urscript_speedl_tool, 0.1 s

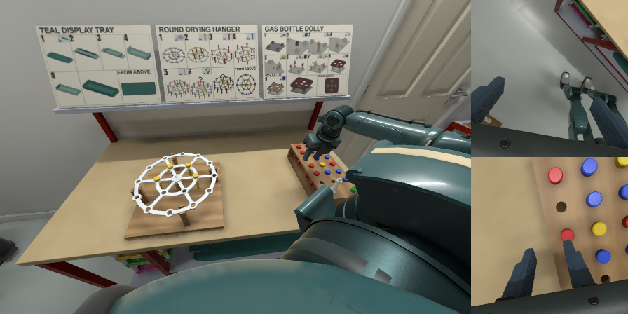R 312 433 485, -3 98 21, 99 0 12, 35. L -545 247 -26, 0 100 0, 79 0 61, 110. Base. Head -37 42. Camera 1410, 0 67 75, 100 0 0

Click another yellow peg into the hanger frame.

speedl(in_tool([0.010, 0.200, 0.035, 0.00, 0.00, 0.00]), a=5) # right
rq_move(173) # right
speedl(in_tool([0.000, 0.000, 0.000, 0.00, 0.00, 0.00]), a=5) # left
rq_move(0) # left
set_base([0.000, 0.000, 0.00])
set_head([0.00, 0.00])
